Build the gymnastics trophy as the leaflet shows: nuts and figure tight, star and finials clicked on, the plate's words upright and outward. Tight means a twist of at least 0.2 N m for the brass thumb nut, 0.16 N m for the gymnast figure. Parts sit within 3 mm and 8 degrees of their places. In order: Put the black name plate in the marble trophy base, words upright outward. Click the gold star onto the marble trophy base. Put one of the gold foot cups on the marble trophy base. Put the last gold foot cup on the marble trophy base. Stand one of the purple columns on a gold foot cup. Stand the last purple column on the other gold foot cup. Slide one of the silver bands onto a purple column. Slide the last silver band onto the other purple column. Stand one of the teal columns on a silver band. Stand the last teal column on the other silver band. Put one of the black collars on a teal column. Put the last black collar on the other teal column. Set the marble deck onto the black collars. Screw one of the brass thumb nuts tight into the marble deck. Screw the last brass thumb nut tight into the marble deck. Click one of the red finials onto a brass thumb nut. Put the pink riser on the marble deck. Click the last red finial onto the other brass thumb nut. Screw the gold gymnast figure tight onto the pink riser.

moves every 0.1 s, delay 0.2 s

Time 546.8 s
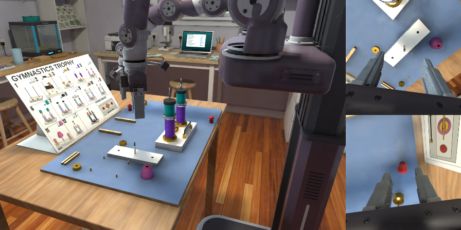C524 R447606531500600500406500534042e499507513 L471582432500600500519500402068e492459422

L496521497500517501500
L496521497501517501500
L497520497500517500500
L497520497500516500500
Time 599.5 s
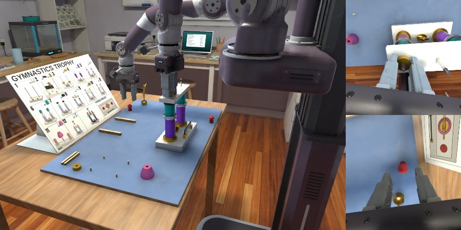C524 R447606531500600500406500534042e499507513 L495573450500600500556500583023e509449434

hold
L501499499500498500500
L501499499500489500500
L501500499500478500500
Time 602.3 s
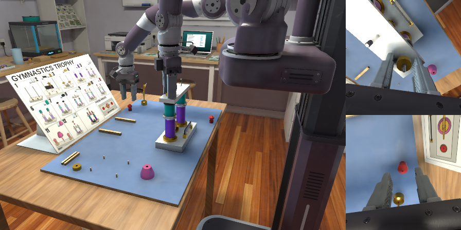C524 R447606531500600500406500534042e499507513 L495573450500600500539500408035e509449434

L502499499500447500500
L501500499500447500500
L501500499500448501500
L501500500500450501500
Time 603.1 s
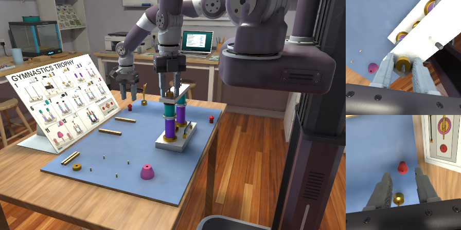C524 R447606531500600500406500534042e499507513 L495573450500600500595500531035e509449435

hold
hold
hold
L501499499500500500465
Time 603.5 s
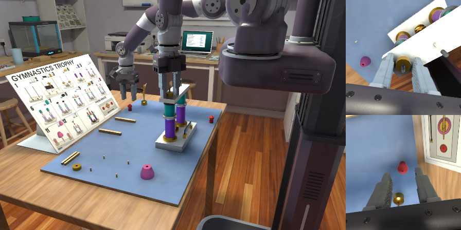C524 R447606531500600500406500534042e499507513 L495573450500600500590500544035e509449435

hold
hold
hold
L500499500500506500500
L500499500500516500500
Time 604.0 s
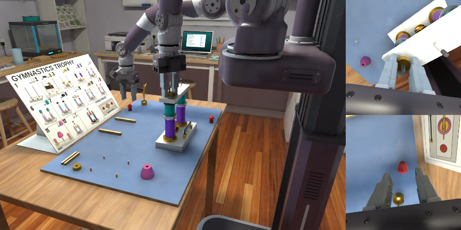C524 R447607531500600500406500534042e499507513 L495573450500600500590500544025e509449435

L500499500501529500500
L500499499501542500500
L500499499500550500500
L500499499500552500500
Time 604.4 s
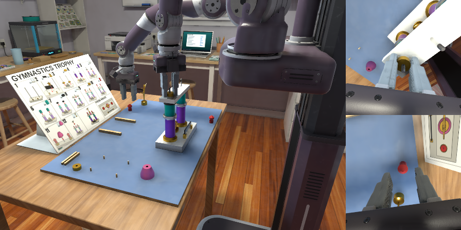C524 R447606531500600500406500534042e499507513 L495573450500600500596500529025e509449435

L500499499500552500500
L500499499500553500500
L499499500500553500500
L499499500500553500500
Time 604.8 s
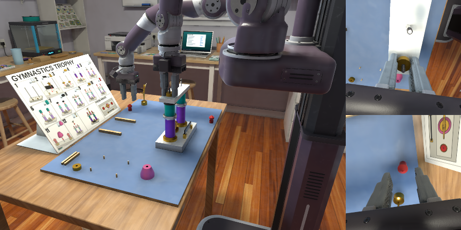C524 R447606531500600500406500534042e499507513 L495573450500600500587500451025e509449435

L500499500500553500500
L500499500501553501500
L499499500501552500500
L499499500500552500500
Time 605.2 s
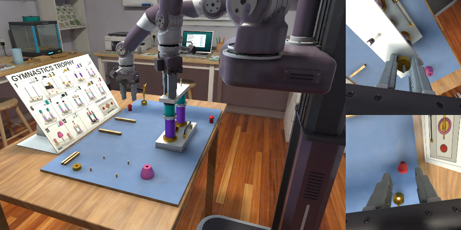C524 R447606531500600500406500534042e499507513 L496573450500600500529500404025e509449435

L499499501500553501500
L500499501500553501500
L501499500500553500500
L501499500500553500500
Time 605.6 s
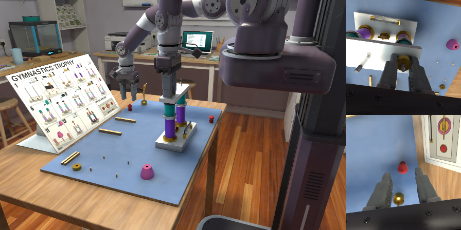C524 R447607531500600500406500534042e499507513 L495573450500600500454500411024e509449435

L500499500500552500500
L500499500500552500500
L500499500500552500500
L500499500500552500500
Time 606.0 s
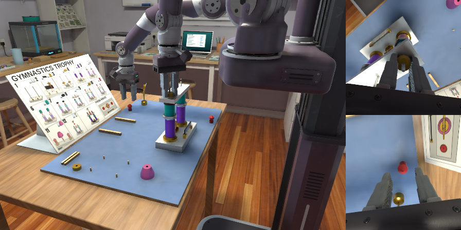C524 R447606531500600500406500534042e499507513 L495573450500600500405500468023e509449435

L500499500500553500500
L500499500500553500500
L500499500501552500500
L500499500501552500500
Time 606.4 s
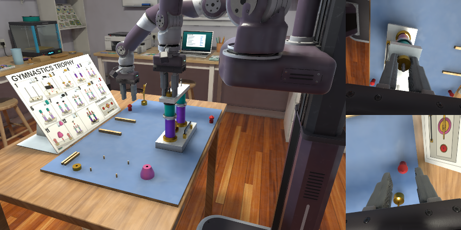C524 R447606531500600500406500534042e499507513 L496573450500600500406500534023e509449435

L499499500500552500500
L499499500500552500500
L499499500500552501500
L500499500500553501500
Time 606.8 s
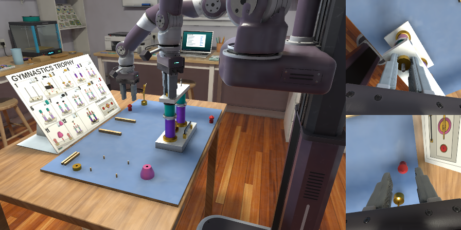C524 R447606531500600500406500534042e499507513 L496573450500600500465500594023e509449435

L499499500500547501500
L499499501500537500500
L499499501500523500500
L499499501501510500500
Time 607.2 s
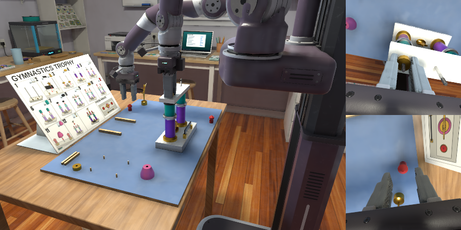C524 R447606531500600500406500534042e499507513 L496573450500600500530500595023e509449435

hold
hold
hold
L500499501500500501515
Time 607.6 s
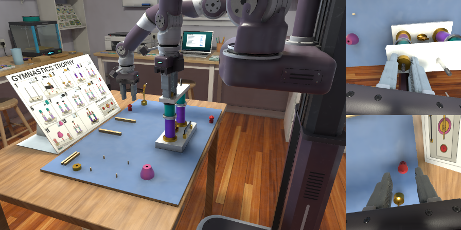C524 R447606531500600500406500534042e499507513 L495573450500600500556500583023e509449435

L500499501500500501512
hold
L501500499501499500500
L501500499501493500500
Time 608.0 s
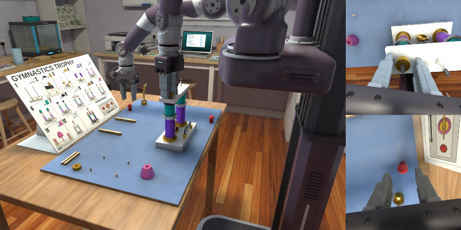C524 R447607531500600500406500534042e499507513 L495573450500600499556501583038e509449435

L501499499500484500500
L501499499500471500500
L501499499500458500500
L501499499500450500500
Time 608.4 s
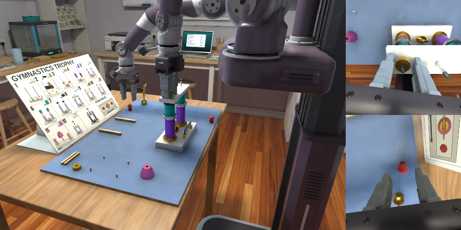C524 R447606531500600500406500534042e499507513 L495574450500600500547500588035e509449435

L501499499500448500500
L500500499500448500500
L500500499500448500500
L501499499500448500500
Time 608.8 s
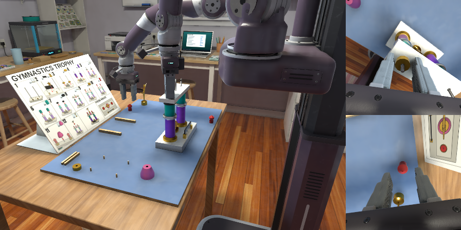C524 R447607531500600500406500534042e499507513 L495573450500600500481500598035e509449435

L502499500500448500500
L502499500500448500500
L501500499500447500500
L500500499500447500500
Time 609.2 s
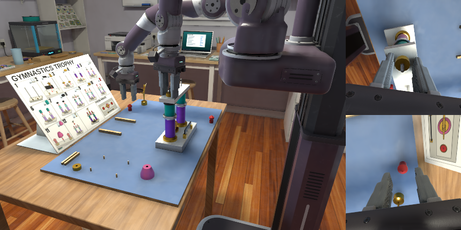C524 R447607531500600500406500534042e499507513 L495573450500600500419500558035e509449435

L500499499500448500500
L501499500500448500500
L501499500500447500500
L501499500500447500500
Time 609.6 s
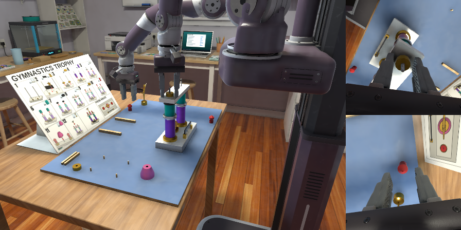C524 R447606531500600500406500534042e499507513 L495574450500600500401500485035e509449435

L501499499501448500500
L501499499501448500500
L500499499500448500500
L501499500500447500500
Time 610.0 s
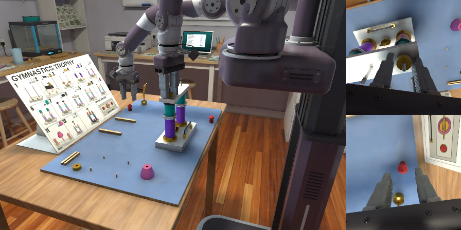C524 R447606531500600500406500534042e499507513 L495573450500600500439500420035e509449435

L501499500500447500500
L501499499500448500500
L501500499500448500500
L501500499500448500500
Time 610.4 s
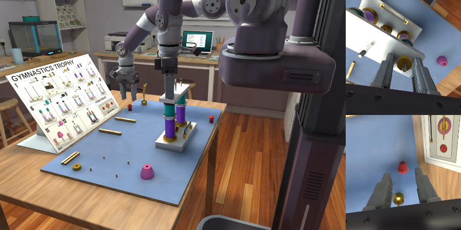C524 R447607531500600500406500534042e499507513 L495573450500600500512500401035e509449435

L501500500500448500500
L501499500500448501500
L501500499500447501500
L501500499501447500500
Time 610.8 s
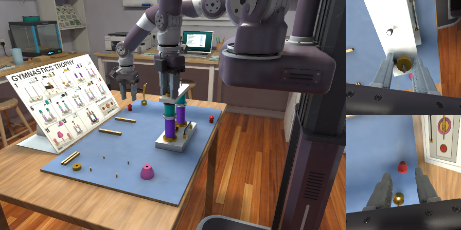C524 R447606531500600500406500534042e499507513 L495574450500600500577500437035e509449435

L501499499501448500500
L501499499500454500500
L501499500500464500500
L500499500500477500500
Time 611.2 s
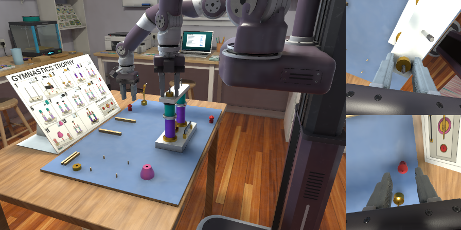C524 R447606531500600500406500534042e499507513 L495574450500600500600500499035e509449435

L500499500500490501500
hold
L501499499500500500500
hold
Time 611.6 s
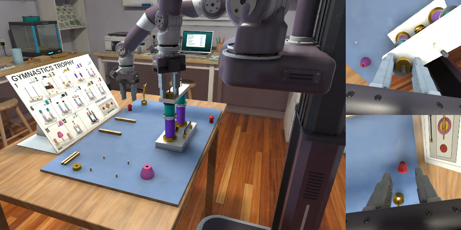C524 R447607531500600500406500534042e499507513 L495573450500600500590500544035e509449435

hold
L501500499500500500465
hold
hold
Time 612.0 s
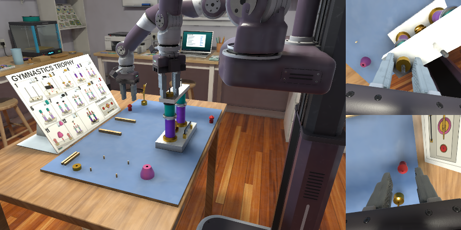C524 R447606531500600500406500534042e499507513 L495573450500600500590500544035e509449435

hold
L501499499500506500500
L501499499500516500500
L501499499500529500500
